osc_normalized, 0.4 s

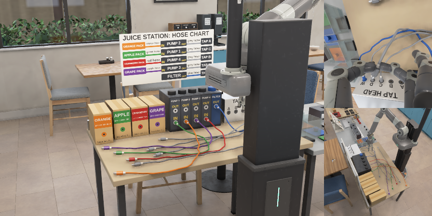R 460 -282 969, 2 -21 -98, 13 97 -20, 7, tips 0 -17 157, 30 94 176, 0 13 160, -30 95 177. Base. Camera -1181 764 1508, 92 -28 -29, -30 -96 -2

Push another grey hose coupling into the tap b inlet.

[0.282, 0.093, -0.069, -0.107, 0.043, 0.424, 1.00, 0.000, 0.000, 0.000, 0.000, 0.000, 0.000, 0.000, 0.000, 0.000, 0.000, 0.000, 0.000, 0.000, 0.000, 0.000]
